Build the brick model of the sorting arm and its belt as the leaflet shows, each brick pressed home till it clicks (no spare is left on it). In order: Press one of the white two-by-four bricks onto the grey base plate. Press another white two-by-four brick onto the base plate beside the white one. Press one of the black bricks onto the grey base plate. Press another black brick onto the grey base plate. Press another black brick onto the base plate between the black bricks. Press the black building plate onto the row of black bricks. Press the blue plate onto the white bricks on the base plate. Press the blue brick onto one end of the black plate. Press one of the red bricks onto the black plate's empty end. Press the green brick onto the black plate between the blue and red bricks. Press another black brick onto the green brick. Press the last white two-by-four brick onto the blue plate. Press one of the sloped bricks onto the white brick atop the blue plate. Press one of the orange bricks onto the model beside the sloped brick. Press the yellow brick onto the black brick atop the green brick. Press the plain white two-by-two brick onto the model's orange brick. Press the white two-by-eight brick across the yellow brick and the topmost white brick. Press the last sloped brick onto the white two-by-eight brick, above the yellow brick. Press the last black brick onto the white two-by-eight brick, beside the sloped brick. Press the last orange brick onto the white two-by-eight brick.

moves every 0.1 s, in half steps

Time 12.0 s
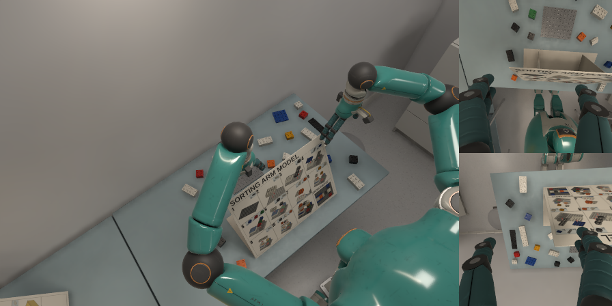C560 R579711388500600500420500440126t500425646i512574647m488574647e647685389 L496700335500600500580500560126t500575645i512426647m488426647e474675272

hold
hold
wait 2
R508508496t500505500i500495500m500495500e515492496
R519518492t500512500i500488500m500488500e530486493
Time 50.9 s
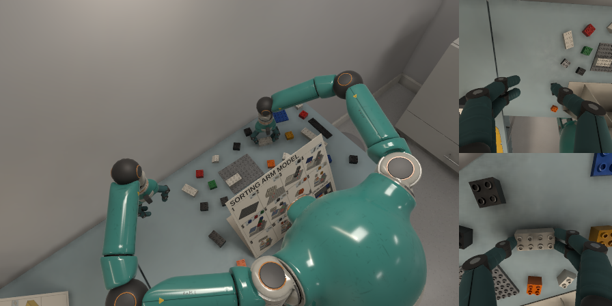C560 R519782425500600500597500524057t500462645i512536646m488536646e585690414 L423723328500600500581500559049t500534645i512468646m488468646e433677255

R500486500
R498472499
R498456496
R495450494500498500500
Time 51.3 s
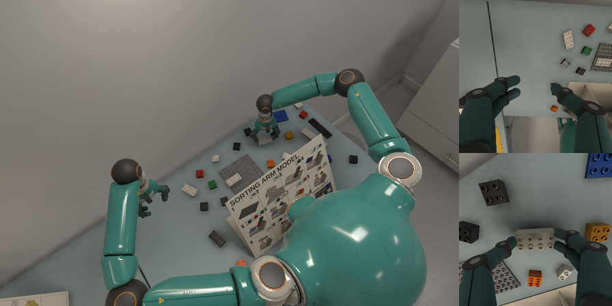C560 R519777424500600500597500524057t500462645i512536646m488536646e586687414 L423723328500600500581500559049t500534645i512468646m488468646e433677255

R477454480500494500500
R460468460500490500500
R448484446500486500500e454488485
R442494441500486500500
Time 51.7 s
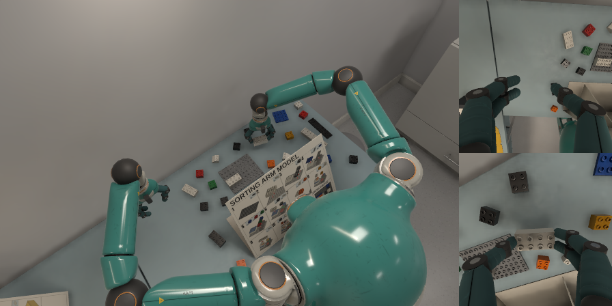C560 R513770418500600500596500529057t500462645i512536646m488536646e580683412 L423723328500600500581500559049t500534645i512468646m488468646e433678255

R440498440500486500500
R438498439500486500500
R438500439500484500500
R438500439499484502500
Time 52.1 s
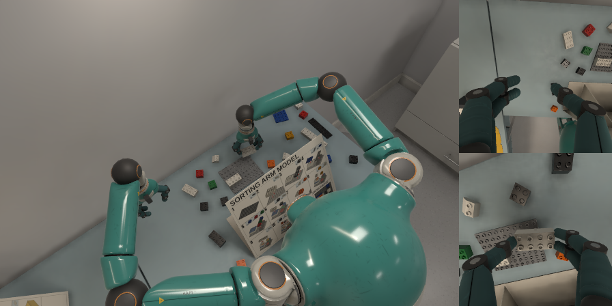C560 R498769403500600500591500541057t500462645i512536646m488536646e568685407 L423722328500600500581500559049t500534645i512468646m488468646e433678255

R442500441499486502500
R443500440500486500500
R446500442500486500500
R450502447500486500500
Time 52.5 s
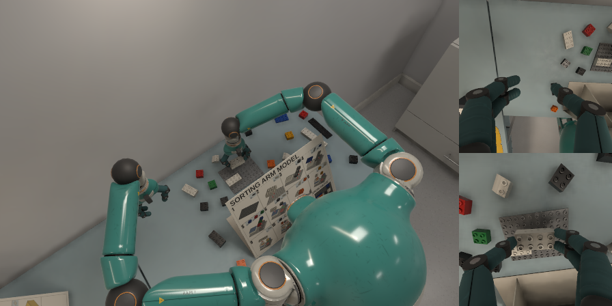C560 R485769390500600500586500551057t500462645i512536646m488536646e555687400 L423723328500600500581500559049t500534645i512468646m488468646e433678255

R457510458500488500500
R464518465500492503500
R480528480500496503500e477514480
R493532492500498500500
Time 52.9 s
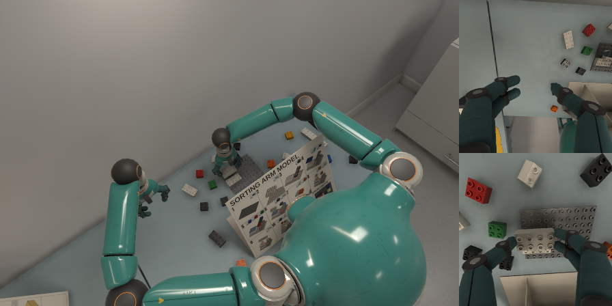C560 R478772383499600500583501556057t500462645i512536646m488536646e548690394 L423723328500600500581500559049t500534645i512468646m488468646e433677255

R500526500
R500520503
R499510502
R500506500
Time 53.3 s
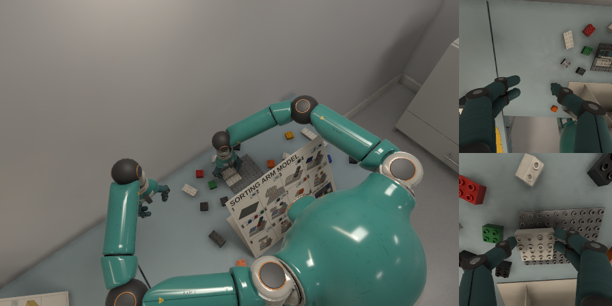C560 R478777383500600500583500556057t500462645i512536646m488536646e547693393 L423723328500600500581500559049t500534645i512468646m488468646e433677255

hold
R500502500
hold
hold
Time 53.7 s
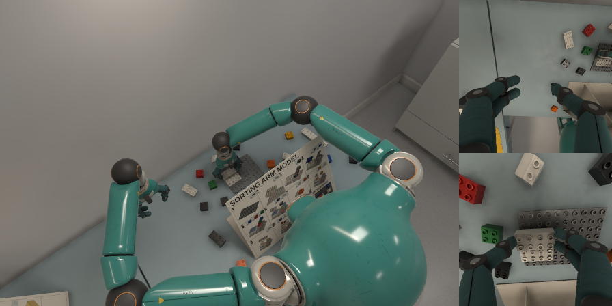C560 R478778383500600500583500556057t500462645i512536646m488536646e547693393 L423723328500600500581500559049t500534645i512468646m488468646e433677255

hold
R500502500
R501504498
R501506498
R501506498
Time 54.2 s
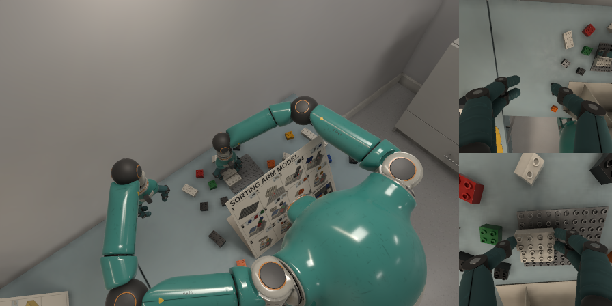C560 R478779383500600500583500556057t500462645i512536646m488536646e547694393 L423723328500600500581500559049t500534645i512468646m488468646e433677255

hold
R501504498
hold
R500504500
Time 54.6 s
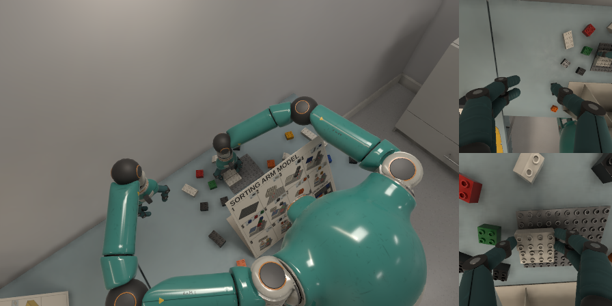C560 R478779383500600500583500556057t500462645i512536646m488536646e547694393 L423723328500600500581500559049t500534645i512468646m488468646e433677255

R500504500
R500506500
R500510500
R502514501
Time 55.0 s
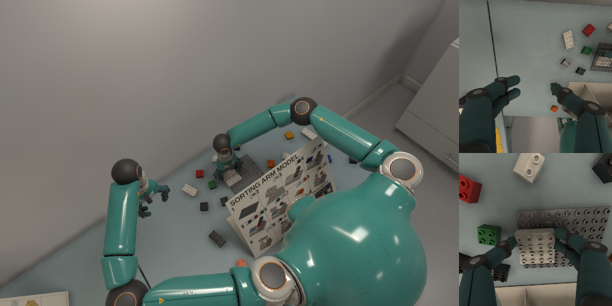C560 R478780383500600500583500556057t500462645i512536646m488536646e547695393 L423722328500600500581500559049t500534645i512468646m488468646e433677255

R500516503
R500520503
R502522501
R502526501
R502530501
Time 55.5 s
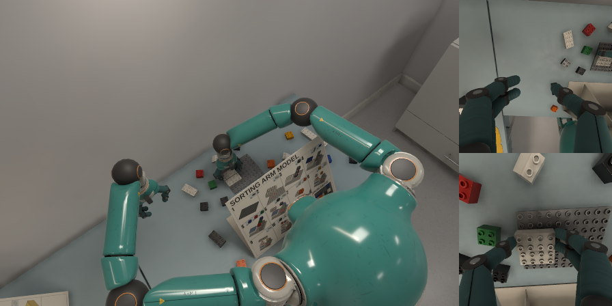C560 R478780383500600501583500556057t500462645i512536646m488536646e547695393 L424723327500600500581500559049t500534645i512468646m488468646e433677255

R502534501
R502536501
R502540501
R503538500
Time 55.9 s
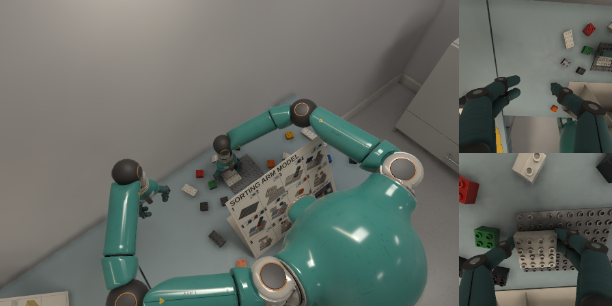C560 R478782383499600500583500556057t500463645i512537646m488537646e546696392 L424723327500600500581500559049t500534645i512468646m488468646e433677255

R503534500
hold
R504534501
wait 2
R503528500
R502522501
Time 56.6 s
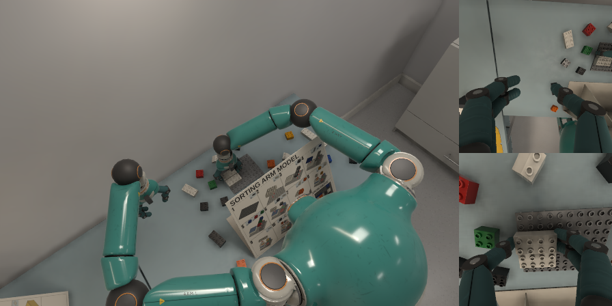C560 R478782383500600501583500556057t500463645i512537646m488537646e546696392 L424723327500600500581500559049t500534645i512468646m488468646e433677255

R500516500
R499510502
R499506502
R497502500t500522495i500481497m500482497
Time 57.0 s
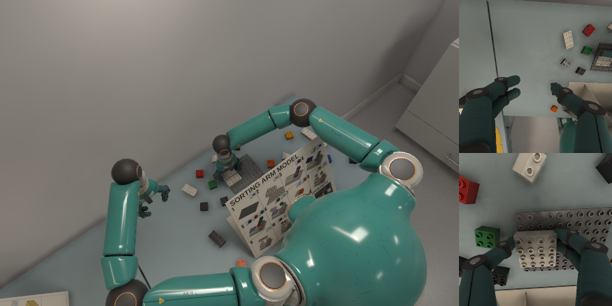C560 R477781383500600500583500556057t500463645i512537646m488537646e546696393 L423722328500600500581500559049t500534645i512468646m488468646e433677255

Rt500508499i500494499m500494499
R500502500t500499500i500501500m500501500
Rt500498500i500502500m500502500
Rt500497500i500503500m500503500
Rt500497500i500504500m500504500
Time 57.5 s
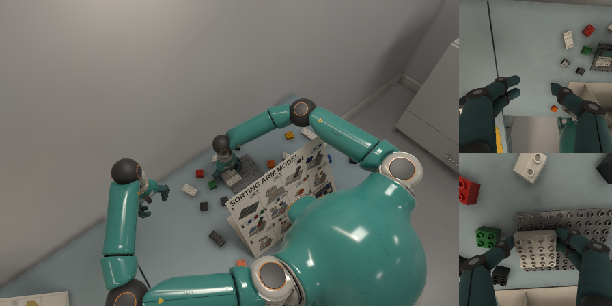C560 R477781383500600500583500556063t500460645i512539646m488539646e546696393 L423722328500600500581500559049t500534645i512468646m488468646e433677255

Rt500495500i500505500m500505500
hold
Ri500502500
hold
hold
